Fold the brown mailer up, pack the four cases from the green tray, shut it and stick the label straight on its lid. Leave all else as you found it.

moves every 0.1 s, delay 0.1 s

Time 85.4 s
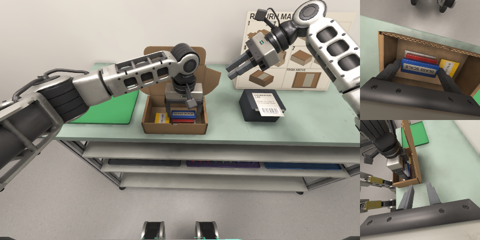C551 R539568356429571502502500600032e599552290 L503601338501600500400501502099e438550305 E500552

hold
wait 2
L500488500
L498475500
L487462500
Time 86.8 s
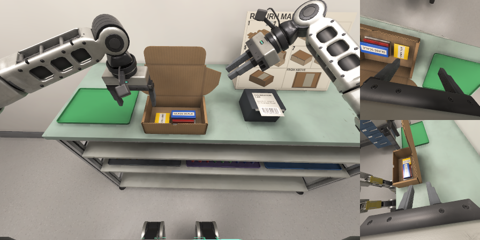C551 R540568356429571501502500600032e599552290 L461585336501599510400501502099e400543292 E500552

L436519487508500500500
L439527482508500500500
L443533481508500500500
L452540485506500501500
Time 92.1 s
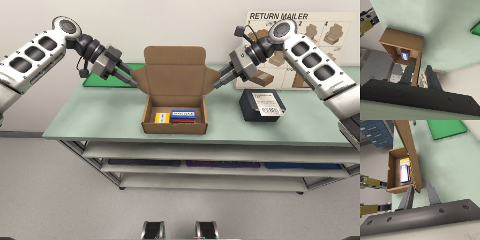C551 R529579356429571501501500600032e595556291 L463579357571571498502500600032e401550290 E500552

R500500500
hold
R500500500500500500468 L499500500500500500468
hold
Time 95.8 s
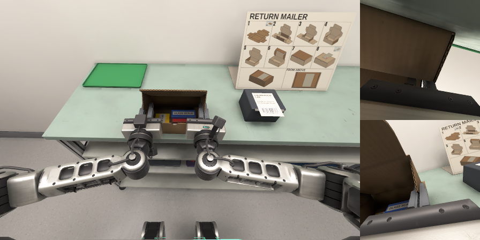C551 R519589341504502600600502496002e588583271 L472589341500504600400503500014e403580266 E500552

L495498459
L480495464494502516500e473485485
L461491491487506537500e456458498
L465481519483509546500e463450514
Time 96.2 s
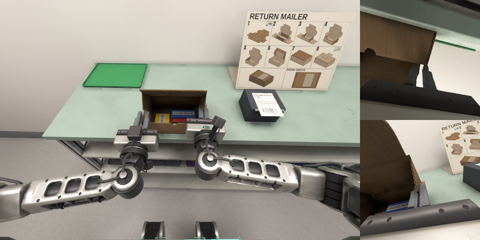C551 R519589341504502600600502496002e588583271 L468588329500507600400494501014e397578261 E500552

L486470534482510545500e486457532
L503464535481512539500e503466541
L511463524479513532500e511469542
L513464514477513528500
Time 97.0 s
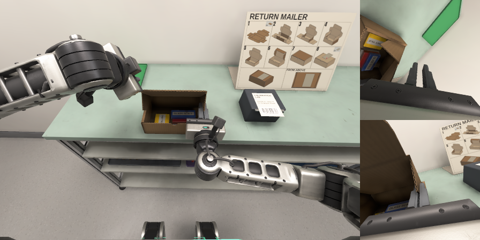C551 R519589340504502600600502496002e588583271 L467561343502567574458433561014e398545290 E500552

Re500500501 L550496490462522514534e551445534
Re500499501 L557505491466520510500e556453526
L560508492474515506500e560469519
L545515490484509502500e543491511
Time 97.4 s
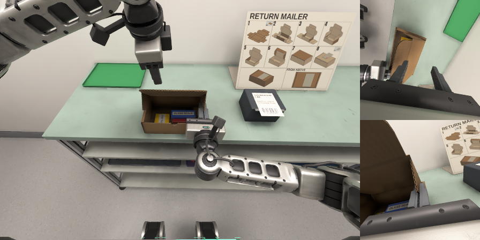C551 R519589340504502600600502496002e588583271 L487556339501595531493469595060e420524305 E500552

L520522487
L503526487
L499526491
L499528497500500500500
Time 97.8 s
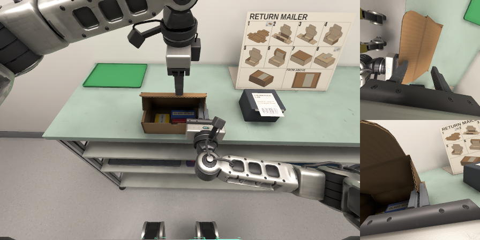C551 R519589341504501600600502496002e588583271 L499564334501599517502483599060e430524308 E500552

L499527503500500500494
L499524508
L499522512501499500490
L499519512504499500500
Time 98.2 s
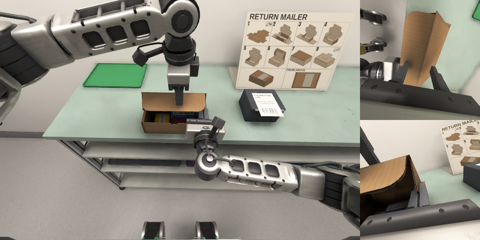C551 R519589341504501600600502496002e588583272 L499573334501599516502484599054e430529308 E500552

R500502500 L500514511509500499486
L499510510516499499500
L499508511522499500490
L499504510519499500492
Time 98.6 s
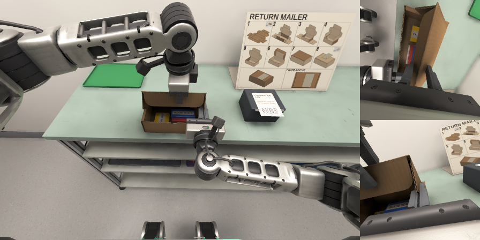C551 R519589341504502600600501496002e588583272 L499578337501596528502472596031e429531308 E500552

hold
hold
hold
hold
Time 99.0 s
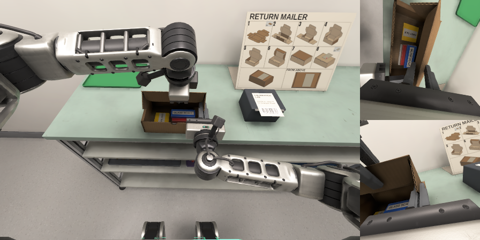C551 R519589341504503600600501496002e588583272 L499578339500590543502457590024e428531307 E500552

L499501502501500499500
hold
hold
R500502500499499501512
hold
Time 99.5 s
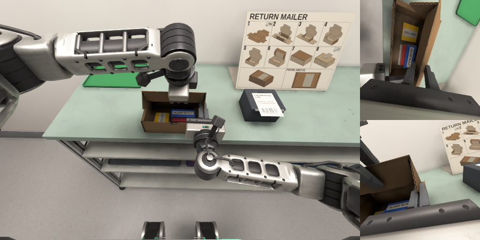C551 R519589341504503600600502496002e588583272 L499579339501590543502457590024e427531307 E500552

hold
hold
R501500495
R502499473
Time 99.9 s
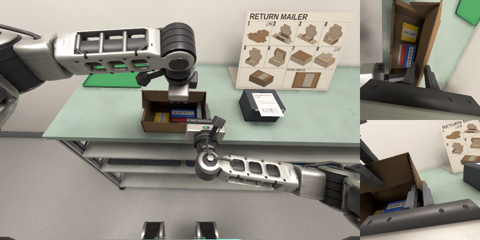C551 R519589341504503600600502496014e588583271 L499578339501590544502456590024e427531307 E500552

R505498455500500499516 L499503501
R516498464500501496500e518498484 L499506499503499500500
R528497483500500490500e527487491 L499511496508499500500
R533495493499499477500e531480495 L499517493516499500500e498507499
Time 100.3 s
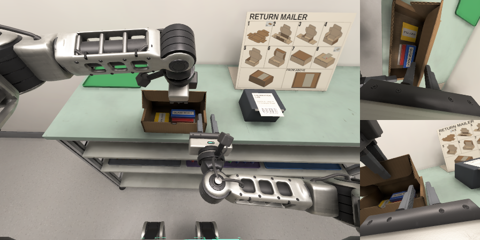C551 R523589327504504600600500496030e592584265 L499579339501589545502455589024e427531307 E500552

R533494494499499465500e531477496 L499521492524499499500
R532492495499499460500e529474496 L499523492527500499500
R532492496499499460500e528472495 L499522493520500499506
R531495497499499462500e526472493 L499514492493500500500e498511498
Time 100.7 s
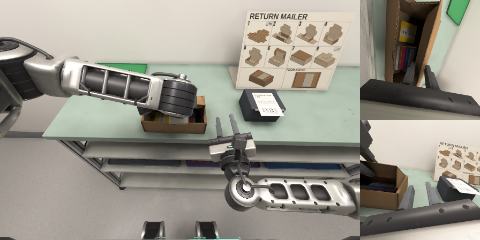C551 R537586324503503600590456498030e606574263 L499585336501570571502429570024e428536307 E500552

R529497498499499464500e524473492 L499505490467500501514e491501498
R530500500498499463500 L499500488455500500500
R532504501498499461500 L500499486453500500524
R533506502499498459500 L500502485461500500500
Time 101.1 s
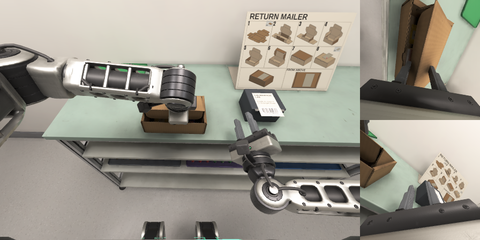C551 R550584323504504600552415501030e617562259 L499588332500589545502455589046e427537306 E500552

R533506502499498460500 L501506485473500499500
R533506502499499473500 L501514488485500500500
R533507502 L500519493
R533507502 L499516496
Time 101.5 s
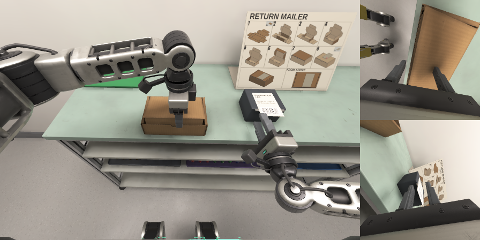C551 R564587323503503600501400503030e624551252 L499590327501600504502496600070e429539306 E500552

R532507502 L499507497
R522504502 L497486499
L493466500500500500500
R501500500 L479465507501500500500
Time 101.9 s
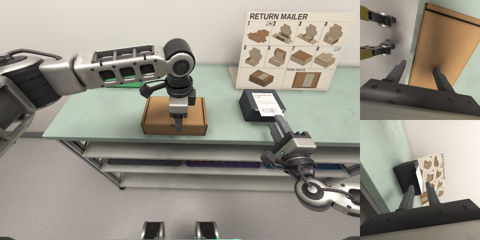C551 R576590324503503600500400503030e627543247 L499591326500600503502497600070e429540306 E500552

L463479514501500500500
L454491519501500500500
L451496520502500500500e463494486
L451498520e466495485
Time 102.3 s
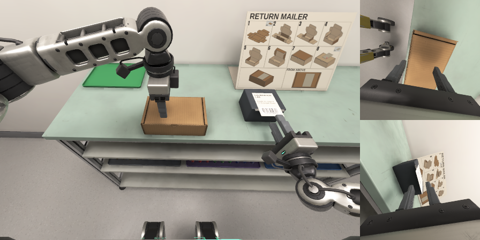C551 R577590324503503600501400503030e627543246 L485581331501600505502495600070e418535304 E500552

L451498520e467496483
L451498520501499500500
L452497519502499501500
L467498513
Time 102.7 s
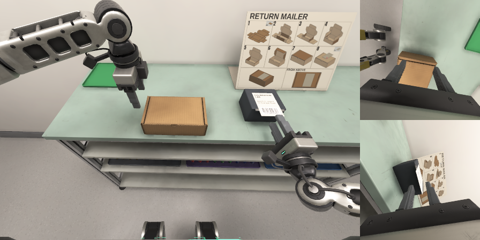C551 R577590324503504600501400503030e627543246 L464580340501600507502493600070e403533296 E500552

hold
hold
hold
R499502508
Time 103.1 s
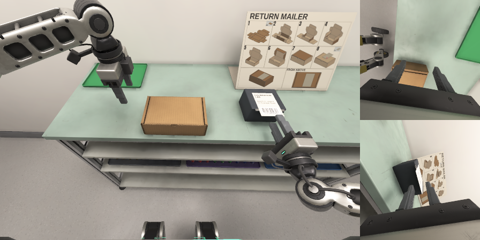C551 R577590324503503600501400503030e627543246 L455579343500600508502492600070e399533294 E500552

R498503516
R499503520500501500500
R500501519
R500500512
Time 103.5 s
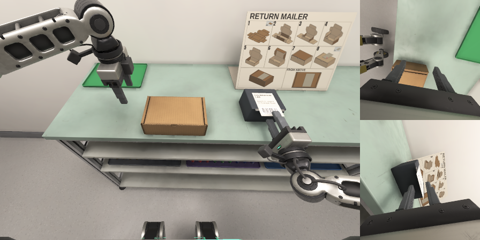C551 R576591330504503600500400503030e626546249 L456579343500600508501492600070e399532294 E500552

Re499498506
hold
hold
hold
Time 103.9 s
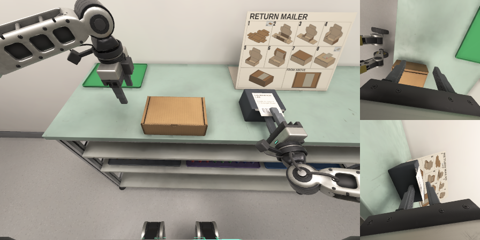C551 R576590333504503600500400503030e626546251 L456579343500600508501492600070e400532294 E500552

R500500500500500500470
L499500500
hold
hold
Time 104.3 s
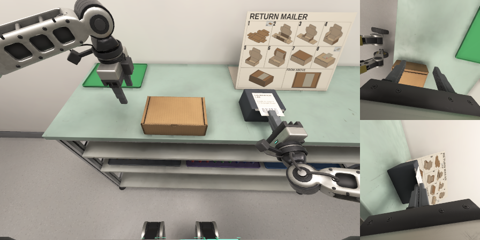C551 R576590333504503600500400503000e626546252 L455579343500600508501492600070e400533294 E500552

hold
R500502500499500500500
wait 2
R500500496
R500498491
R499494484
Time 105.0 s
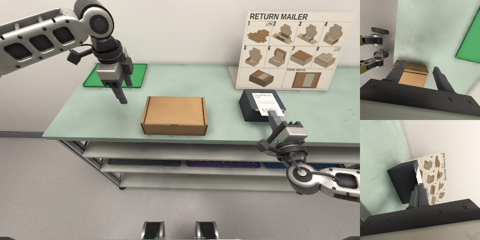C551 R576590333504503600500400503000e626545251 L455579343500600508501492600070e399533294 E500552

R499488481
R497479474
R491472468
R475476480
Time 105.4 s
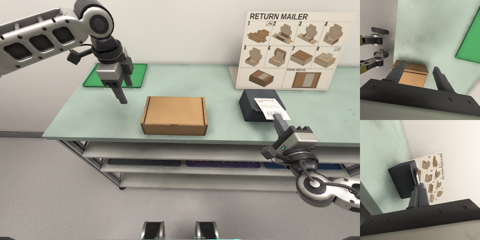C551 R576585324504504600500400504000e628541246 L455579343500600508501492600070e399533294 E500552

R459487498
R450495510
R448498514
R448499515e467544542
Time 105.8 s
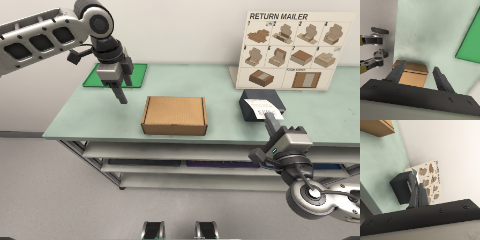C551 R560578320504504600500400504000e624550253 L455579343500600508501492600070e399533294 E500552

R447499514500499500500e461539541
R447499513e457535537
R447500511e453532532
R447500508e450528528
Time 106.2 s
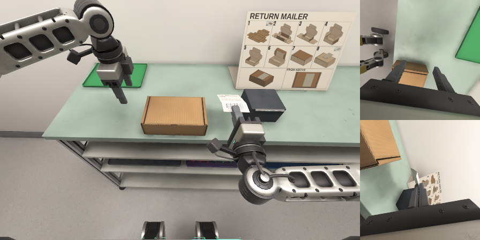C551 R538577327504504600500400504000e607567270 L455579343500600508501492600070e399532294 E500552

R447501506500499500500e449523524
R447501505e448519519
R447501504e447516515
R446502503e446513512
